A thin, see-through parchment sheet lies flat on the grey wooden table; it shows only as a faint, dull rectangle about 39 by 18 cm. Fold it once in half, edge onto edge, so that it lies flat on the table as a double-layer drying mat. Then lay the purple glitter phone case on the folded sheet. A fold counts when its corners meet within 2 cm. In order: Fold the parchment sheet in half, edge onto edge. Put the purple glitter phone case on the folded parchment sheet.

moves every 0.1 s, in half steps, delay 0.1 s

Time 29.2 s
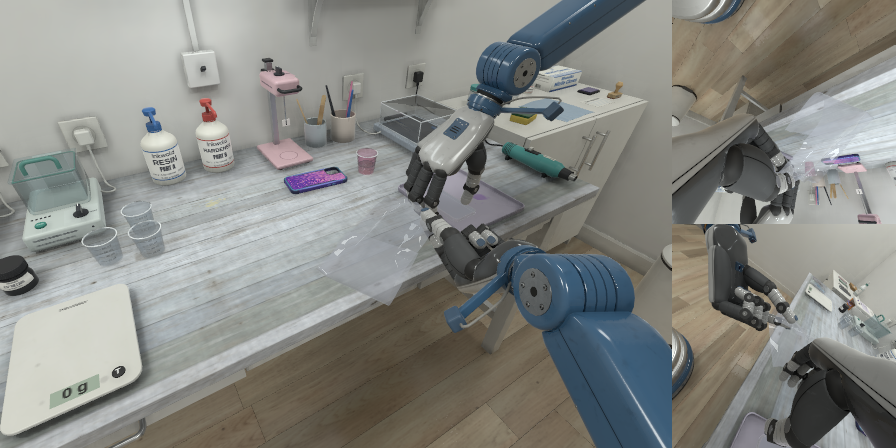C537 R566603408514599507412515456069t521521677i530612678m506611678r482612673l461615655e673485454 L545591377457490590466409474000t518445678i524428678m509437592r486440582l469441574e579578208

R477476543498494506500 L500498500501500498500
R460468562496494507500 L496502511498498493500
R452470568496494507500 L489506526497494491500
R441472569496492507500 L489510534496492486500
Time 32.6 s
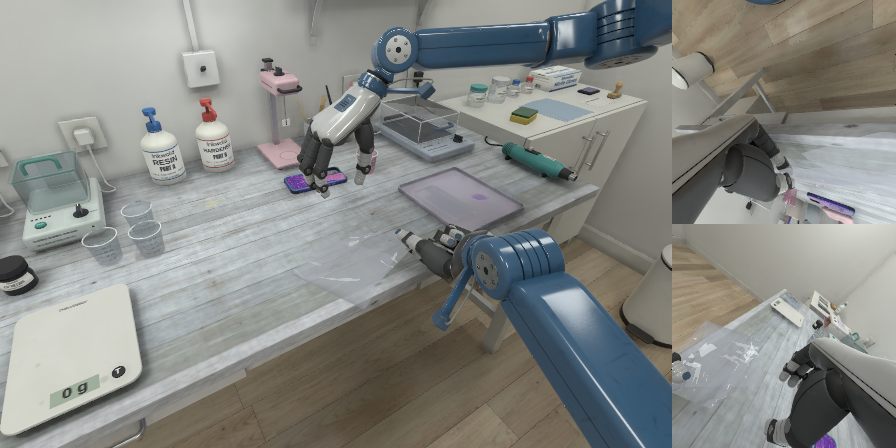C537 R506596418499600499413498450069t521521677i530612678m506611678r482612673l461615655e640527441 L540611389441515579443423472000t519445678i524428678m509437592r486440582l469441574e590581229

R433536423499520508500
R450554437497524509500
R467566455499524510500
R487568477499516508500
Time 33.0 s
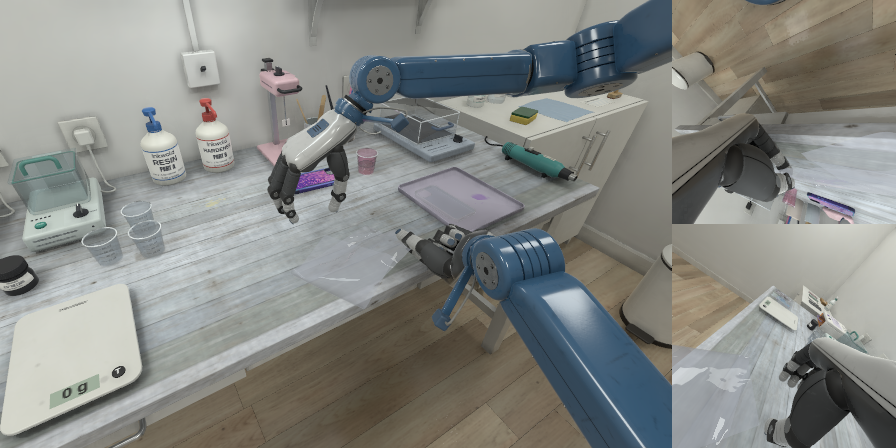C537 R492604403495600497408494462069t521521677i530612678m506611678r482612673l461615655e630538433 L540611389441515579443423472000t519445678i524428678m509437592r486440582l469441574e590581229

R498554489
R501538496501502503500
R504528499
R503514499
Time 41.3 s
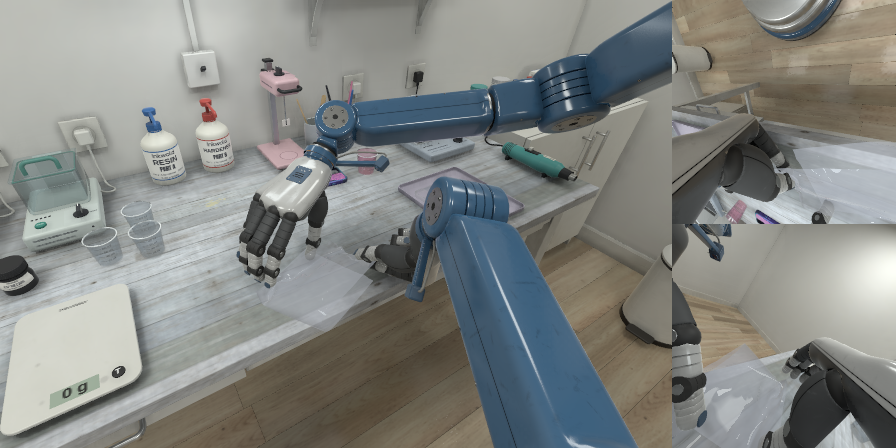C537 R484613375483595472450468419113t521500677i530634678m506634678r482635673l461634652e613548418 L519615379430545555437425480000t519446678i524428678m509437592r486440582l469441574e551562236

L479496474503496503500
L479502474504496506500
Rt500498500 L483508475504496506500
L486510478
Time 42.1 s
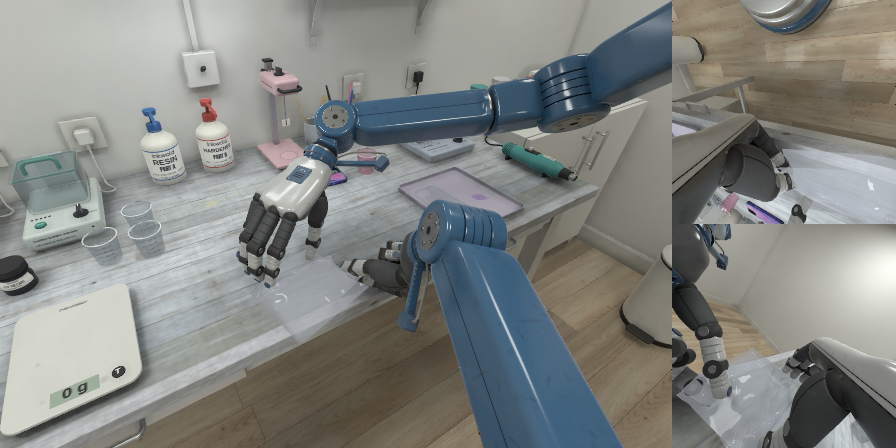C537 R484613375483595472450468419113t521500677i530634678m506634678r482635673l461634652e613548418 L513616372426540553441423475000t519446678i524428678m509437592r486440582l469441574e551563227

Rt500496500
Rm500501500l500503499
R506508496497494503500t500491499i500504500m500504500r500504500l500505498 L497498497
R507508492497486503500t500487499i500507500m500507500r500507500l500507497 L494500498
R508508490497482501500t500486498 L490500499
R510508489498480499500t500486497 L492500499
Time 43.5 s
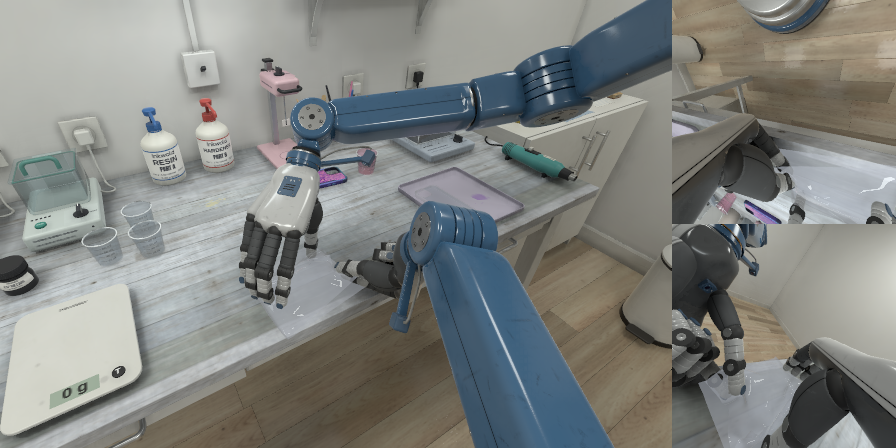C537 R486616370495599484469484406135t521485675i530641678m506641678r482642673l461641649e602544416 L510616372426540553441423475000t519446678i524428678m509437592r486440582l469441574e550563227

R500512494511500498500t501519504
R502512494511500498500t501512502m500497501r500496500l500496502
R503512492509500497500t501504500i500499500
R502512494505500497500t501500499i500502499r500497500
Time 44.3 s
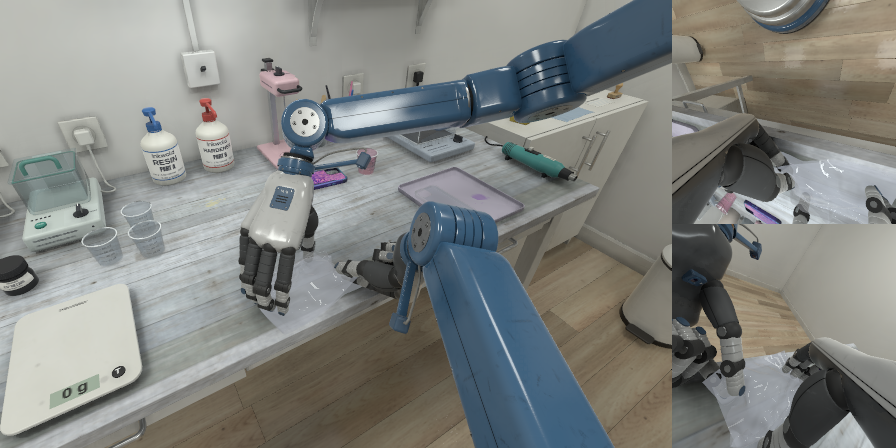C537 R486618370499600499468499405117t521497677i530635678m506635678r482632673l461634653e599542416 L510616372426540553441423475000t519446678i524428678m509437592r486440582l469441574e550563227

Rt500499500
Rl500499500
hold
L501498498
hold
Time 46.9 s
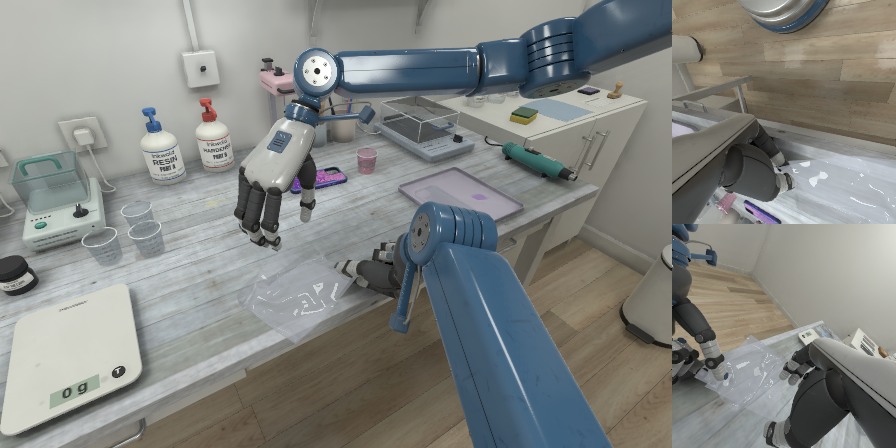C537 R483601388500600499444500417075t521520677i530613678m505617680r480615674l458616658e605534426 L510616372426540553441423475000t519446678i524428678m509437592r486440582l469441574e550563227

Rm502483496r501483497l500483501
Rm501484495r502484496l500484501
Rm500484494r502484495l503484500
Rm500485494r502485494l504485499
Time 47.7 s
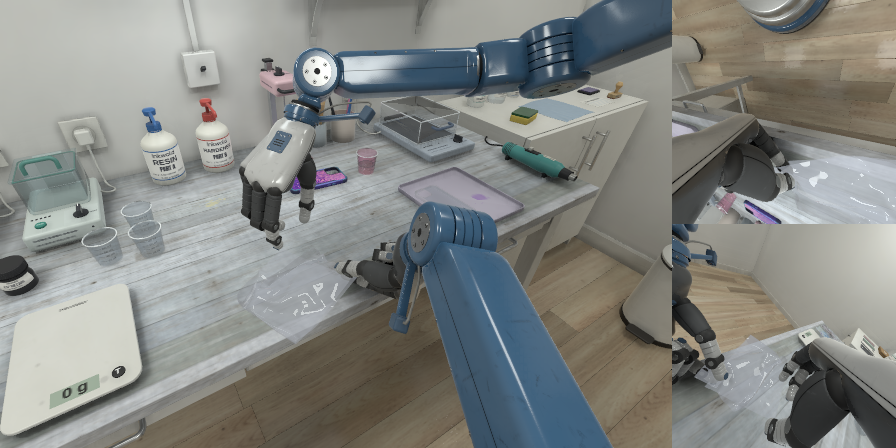C537 R483601388500600499444500417050t521522677i530611678m507575664r483574661l464576658e605534426 L510616372426540553441423475000t519446678i524428678m509437592r486440582l469441574e550563227

Rm500488490r502487491l504490496
R494498492500502500500m500488490r501488490l503494497
R480500483499506502500m500489489r501489490l502496498
R467504472497512503500m500490489r500489489l502497498
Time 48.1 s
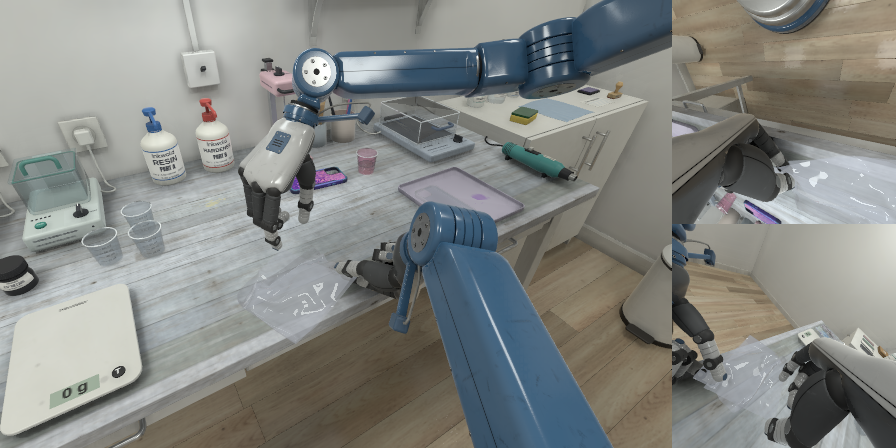C537 R482602387500600499443499418042t521522677i530611678m507559651r485557648l469563653e604534426 L510616372426540553441423475000t519446678i524428678m509437592r486440582l469441574e550563227

R458508467496518507500m501490488r502490489l502497498
R459516465493524508500m501491488r502491489l502498498
R466524470492528510500m501492488r502492488l502498498
R478532478494528511500m500493488r501492488l502498498
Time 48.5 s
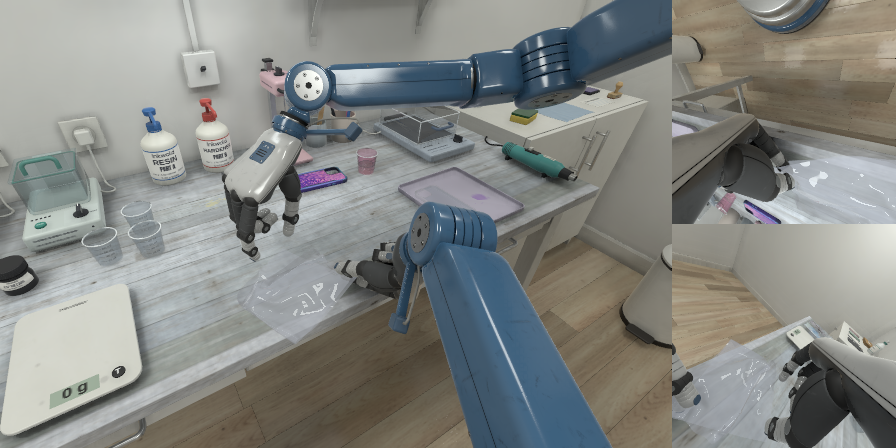C537 R473604381497600495432494427036t521522677i530611678m508546635r487545635l470559650e601538421 L510616372426540553441423475000t519446678i524428678m509437592r486440582l469441574e550563227

R490536486495524509500m500496490r501493488l502498497
R496536492496518507500m500499493r501496490l503498497
R499538496m500501495r500498492l503497497
R501534496m500501495r500500494l503496496
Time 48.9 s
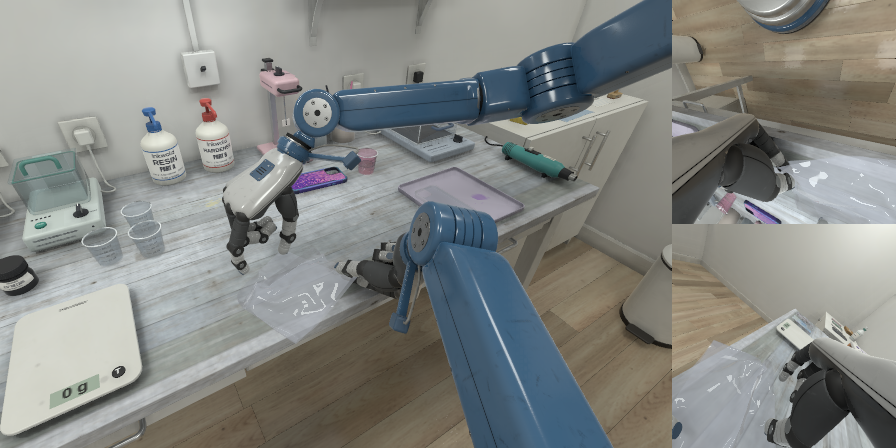C537 R470612378492599492422489438034t521521676i530611678m508542623r488537620l471556647e604543418 L510616372426540553441423475000t519446678i524428678m509437592r486440582l469441574e550563227

R503526497501500503500m500501495r500501495
R503516499m500501495r500501495l502498497
R503508499m500502495r500501495l502498497
R503508499m500502495r500502495l502498496
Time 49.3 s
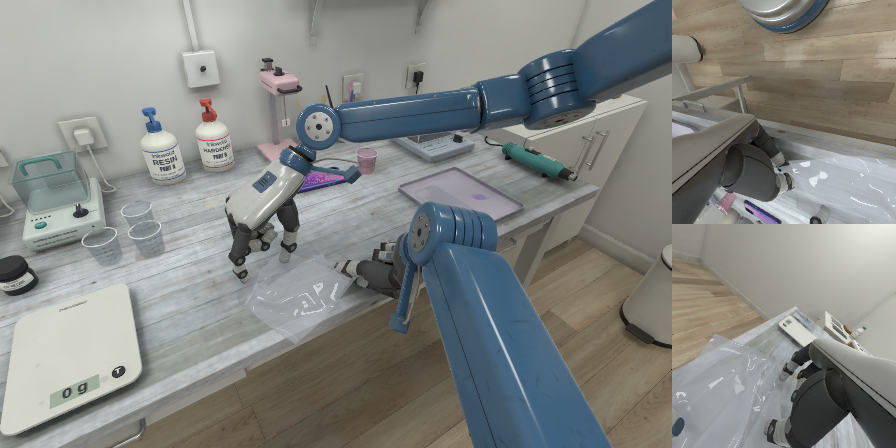C537 R470617378491599492422488438035t521521676i530611678m508543616r488538613l473552643e605545416 L510616372426540553441423475000t519446678i524428678m509437592r486440582l469441574e550563227

Rm500502496r500502496l502497496
Rt500500501m500502496r500502496l502497496 L498494499
Rm500502496r499502496l502497496 L493490502499498497500
Rm500502495r499502496l502497496 L486486504499496497500
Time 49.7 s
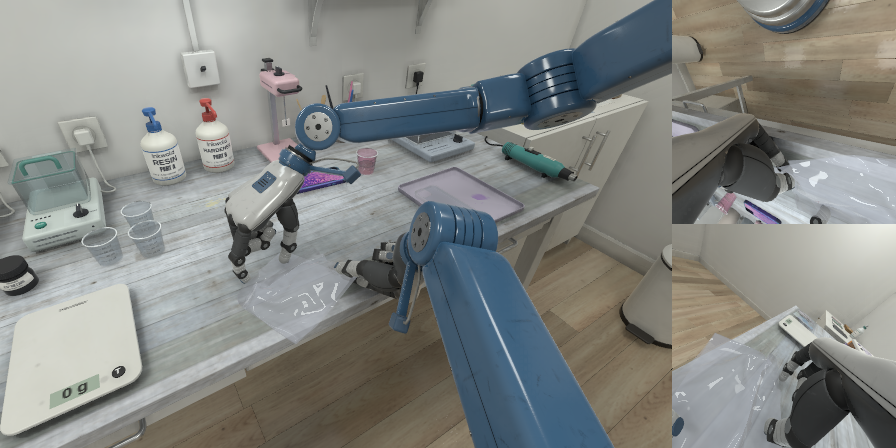C537 R470617378491599493422489438036t522522677i530611678m508546610r488540606l474549639e604545416 L510616372426540553441423475000t519446678i524428678m509437592r486440582l469441574e550563227

Rt499500501m500502496r499502496l502498496 L480486504497494497500
Rt498500500m500503496r500503496l502498496 L477490505497494495500e484484522
Rm500503496r500503496l502498496 L475496506496492494500e477478526
Rt498500499r500503496l502498496 L475506504496492494500e475478523
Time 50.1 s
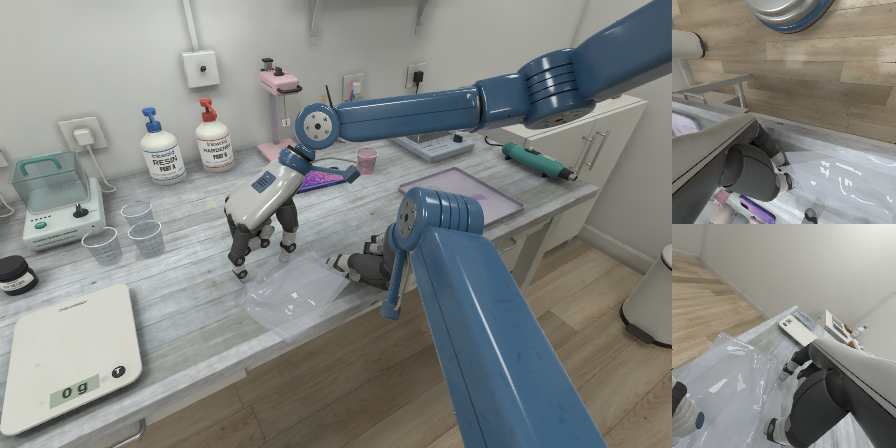C537 R470617378492599493422489438037t522522677i530611678m508549605r487543600l475547634e604545416 L506614373425544549439425474000t519446678i524428678m509437592r486440582l469441574e548561230

Rt498500498r499503496l502498496 L480512504497494495500e477480520
Rl502498496 L487510500e484484511
Rt500499499l502498496
Rt500499501l501499496
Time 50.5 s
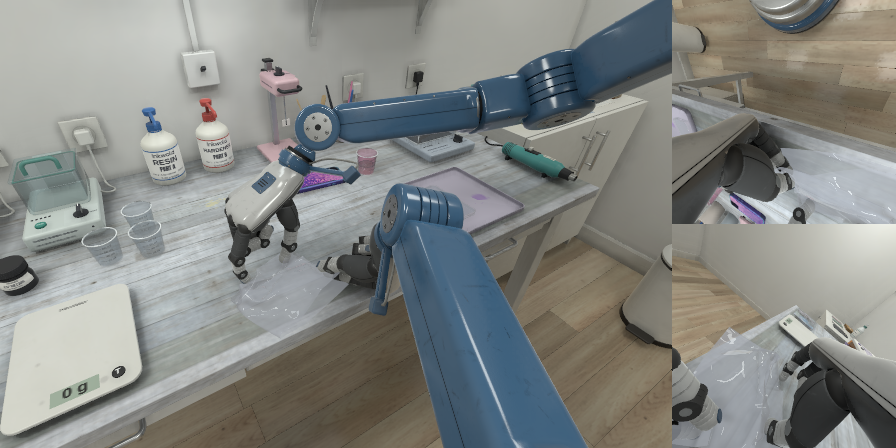C537 R470617378492599493422489438038t522521675i530611678m508551603r487546594l475545630e604545416 L502616374424546546439426473000t519446678i524428678m509437592r486440582l469441574e544557234

Rt501500502l501499496
Rt502500503l502499495 L503498499
Rt503500503l502498495
Rl502498495
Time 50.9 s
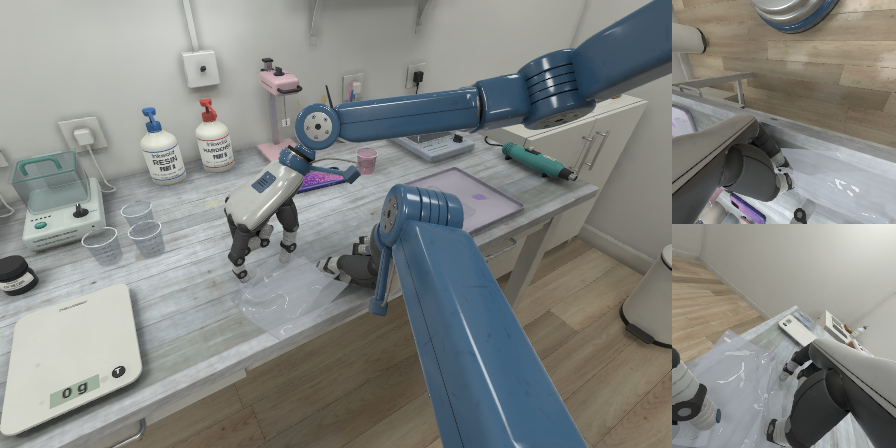C537 R470617378491599493422489438038t522522677i530611678m508551603r487547594l475544626e604545416 L502616374424546546438426473000t519446678i524428678m509437592r486440582l469441574e544557234

Rl503499495
Rt502499500l503499495
Rt501498498l503499495 L501498498
Rt501497496r500500502l503499495 L501500498
Rt501497495l503499495 L499504496
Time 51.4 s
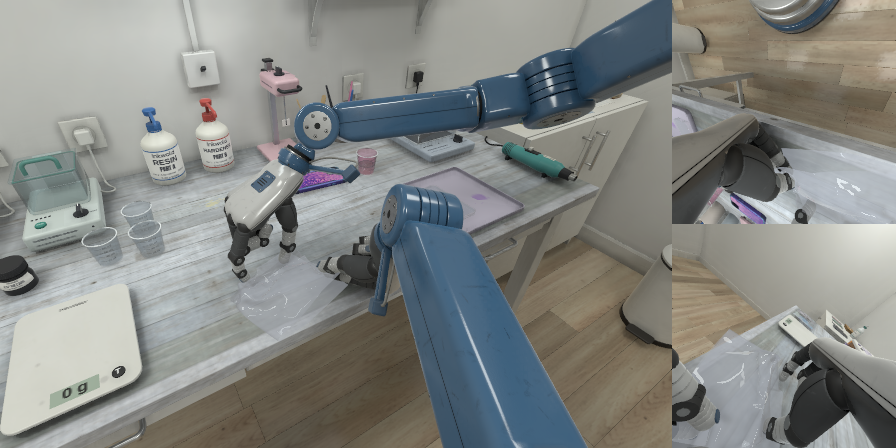C537 R470617379492599493422489438038t523522677i530611678m508551603r487547593l474542621e604545416 L502617374424547546438426473000t519446678i524428678m509437592r486440582l469441574e544557234

Rt501500496l503499495 L499508496
Rt500498499l503500495 L498510493
Rt501499503l503500495 L499508496
Rt502503505l503500495 L500506494
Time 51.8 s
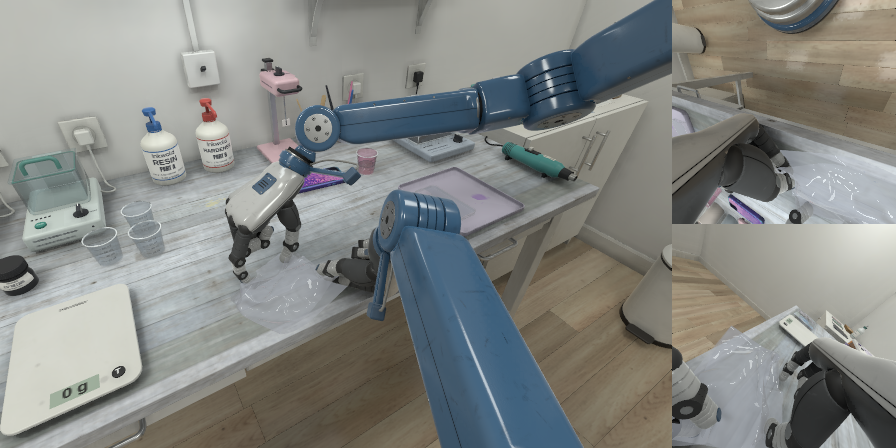C537 R470618379491599493422489438039t522520673i530611678m508551603r487547595l474542616e605545416 L502618373424546546438426473000t519446678i524428678m509437592r486440582l469441574e544557233

Rt504505506l503500495
Rt504505505l503500495 L499506496t503488497
Rt503503503l502500495
Rt502501501l502501495
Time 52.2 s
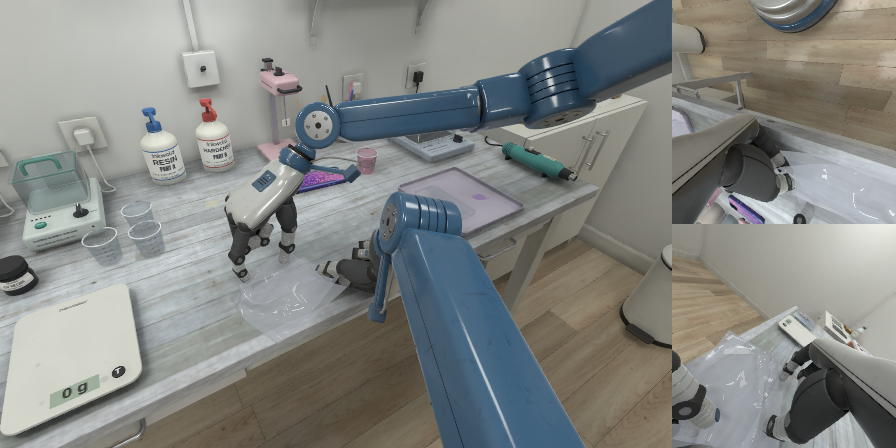C537 R470616379491599493422489438036t524524680i530611678m508551603r487547595l475541611e604545416 L502619373424546546439426473000t518447678i524430678m509437592r486440582l469441574e544558233

Rt501499497l502501495 Li501507498
Rt499495495l502501495
Rt498495494l502501495 L497504495
Rt499504494l502501495
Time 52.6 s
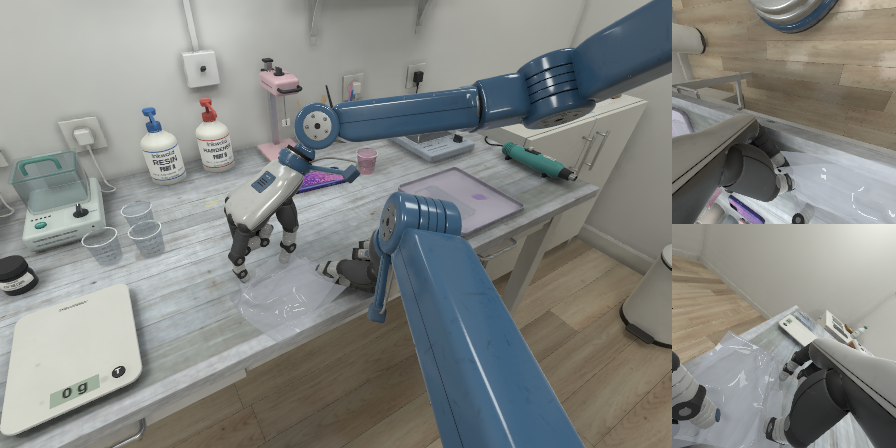C537 R470617379492599493422489438038t523522676i530611678m508551603r487547595l474542605e604545416 L502619373424546546438426473000t518447678i524430677m509437592r486440582l469441574e544558233

R501498498499500502500l502501495
R497482501500500500500t499499500l502501495
R496460501503498499500t498494504l502502495
R499444497503492497500t499496504l502502496
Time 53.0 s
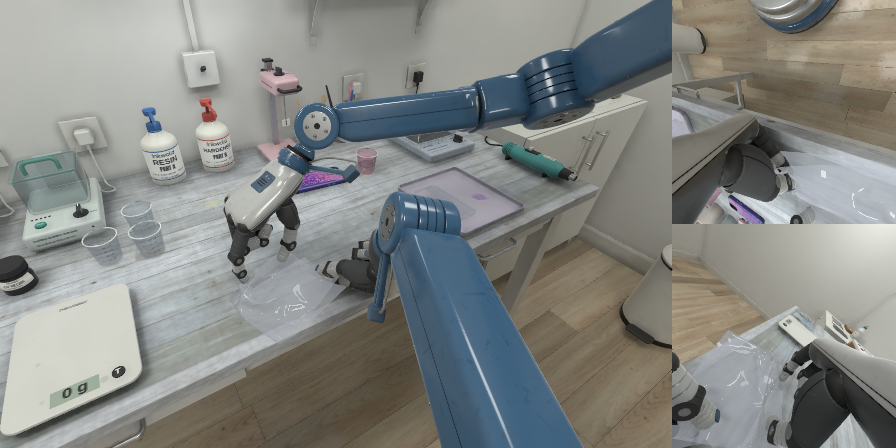C537 R470616379492599493422489438037t522523673i530611678m508551603r487547595l473543600e604545416 L502619373424546546438426473000t518447678i524430677m509437592r486440582l469441574e544558233

R508442490504488495500l502502496
R519450481504484493500t501502501l502502496
R533468471506482494500l502502495
R543488466506484494500l502502496
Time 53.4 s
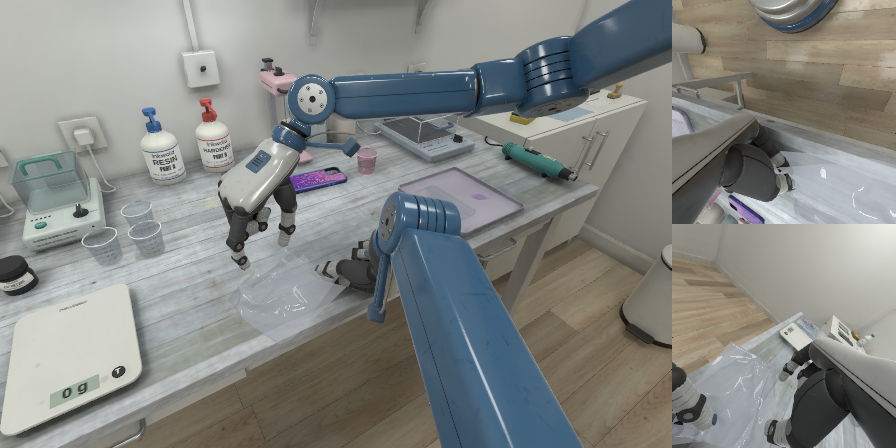C537 R472605377495600496428494431039t521521676i530611678m508551603r487547595l473545595e602541419 L502619373424546546438426473000t518447678i524430677m509437592r486440582l469441574e544558233

R544506470504488495500l501502496
R532522479501494496500l501502496
R519534487e498506493
R504534495l502501498e491506489
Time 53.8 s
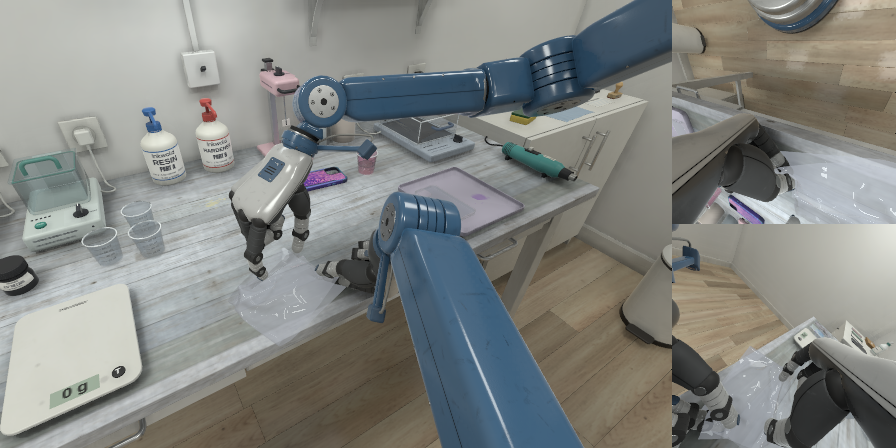C537 R480608372498600499433497426039t522521676i530611678m508551603r487547595l472547590e605541421 L502619373424546546438426473000t518447678i524430677m509437592r486440582l469441574e544558233

R490522505
R481510513
R475502519
R475502519500500500500
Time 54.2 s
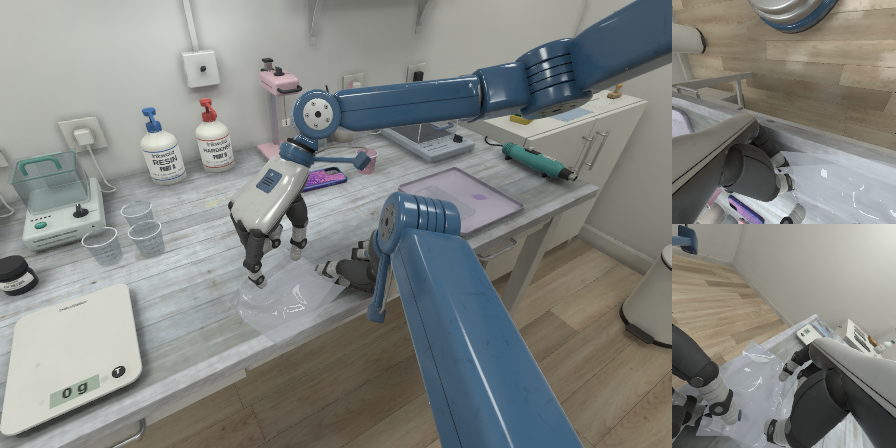C537 R477612374498600498433497426038t522521676i530611678m508551603r487547595l472548589e603541419 L502619373424546546438426473000t518447678i524430677m509437592r486440582l469441574e544557233

R480506516
R482508515
R485510512
R489514509
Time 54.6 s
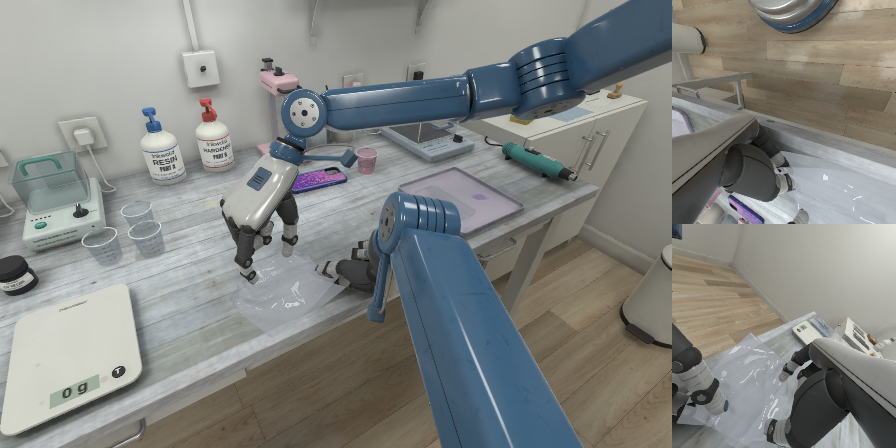C537 R473614377499600498433497426038t522521676i530611678m508551603r487547595l472548589e599541417 L502619373424546546438426473000t518447678i524430677m509437592r486440582l469441574e544557233

R492514506
R494512504
R497508503502500501500
hold
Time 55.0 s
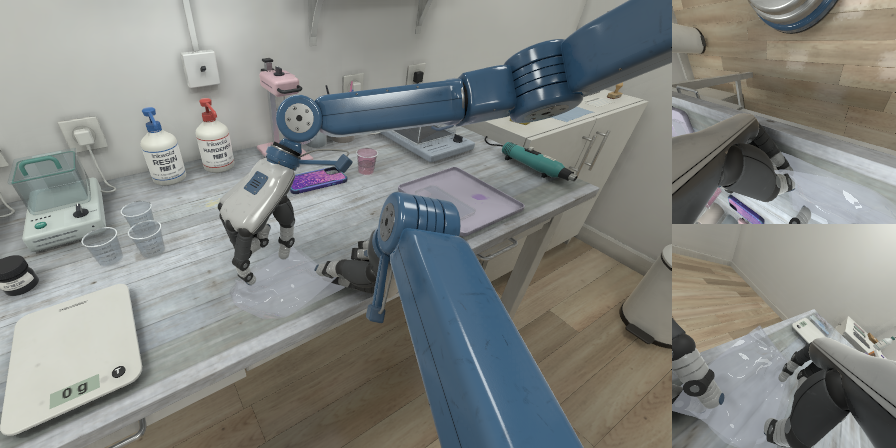C537 R471617379498600498433497426038t522521676i530610678m508551603r487547595l472548589e597541415 L502619373424546546438426473000t518448678i524430677m509437592r486440582l469441574e544557233

hold
R501498498
hold
hold
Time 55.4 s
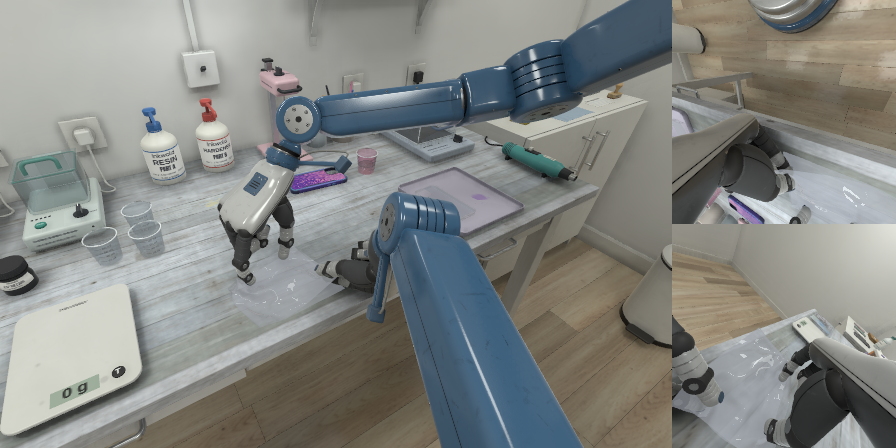C537 R471617379498600498433498426038t522521676i530610678m508551603r487547595l472548589e597541415 L502619373424546546438426473000t518448678i524430677m509437592r486440582l469441574e544557233

hold
hold
hold
hold
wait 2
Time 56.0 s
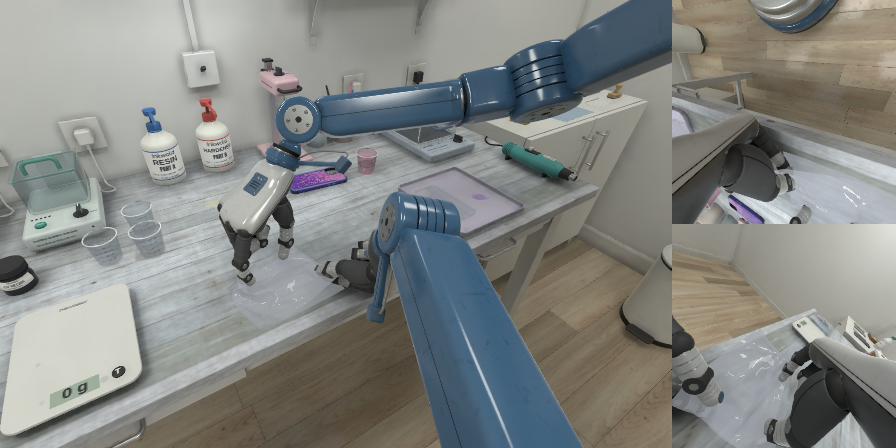C537 R471617379498600498433498426038t522521676i530610678m508551603r487547595l472548589e597541415 L502619373424546546438426473000t518448678i524430677m509437592r486440582l469441574e544557233

hold
hold
hold
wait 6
R491494490506500494500
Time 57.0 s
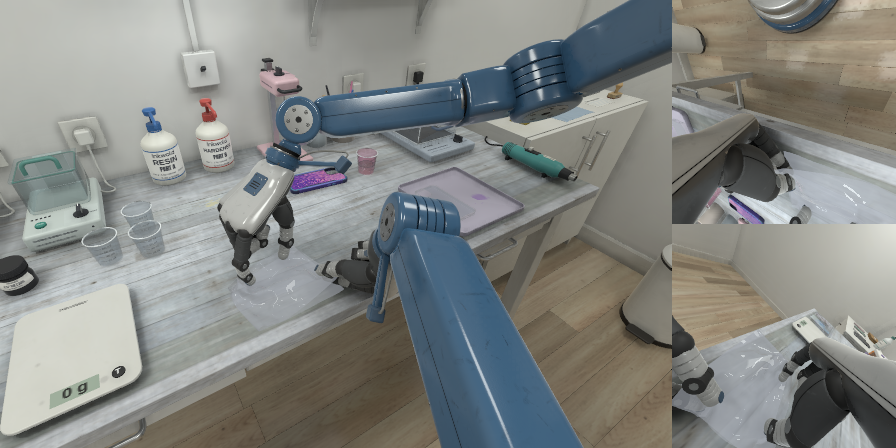C537 R471617379498600498433498426038t522521676i530610678m508551603r487547595l472548589e597541415 L502619373424546546438426473000t518448678i524430677m509437592r486440582l469441574e544557233

R483490482512498489500
R482486477517498487500
R490490480517500487500
R492496487511500491500
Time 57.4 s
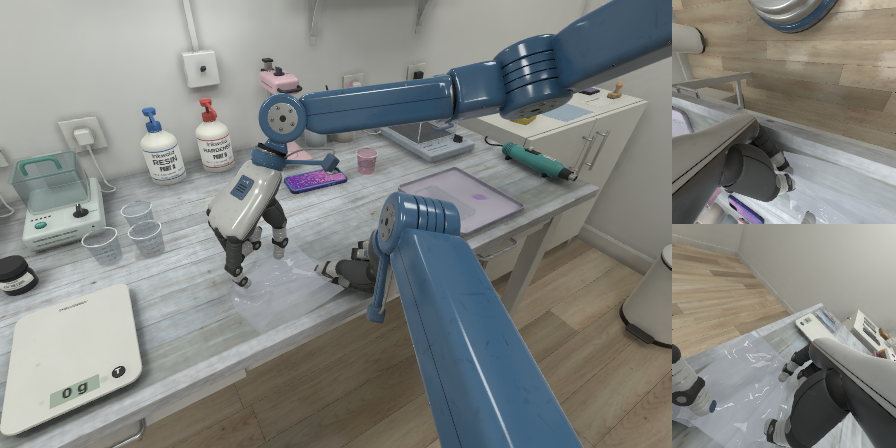C537 R469616377506600506434509425038t522521676i530609678m508551603r487547595l472548589e590539412 L502619373424546546438426473000t518448678i524430677m509437592r486440582l469441574e544557233

R493502489
R496506492
hold
R499490496502498501500i499505500
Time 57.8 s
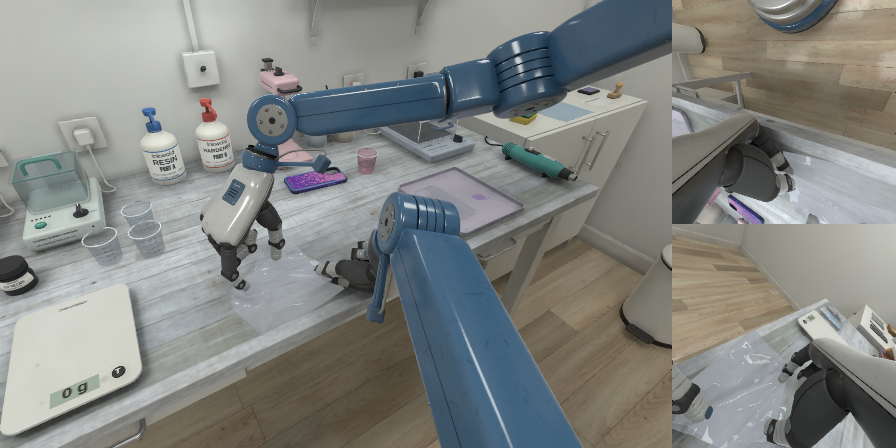C537 R468617376509599509435513425036t522521676i530607678m508551603r487547595l472548589e586538410 L501619373424546546438426473000t518448678i524430677m509437592r486440582l469441574e544557233

R503474492502494501500i499506500
R508460482500488500500i499504500
R518462470500482500500i500501500
R524482461500480500500
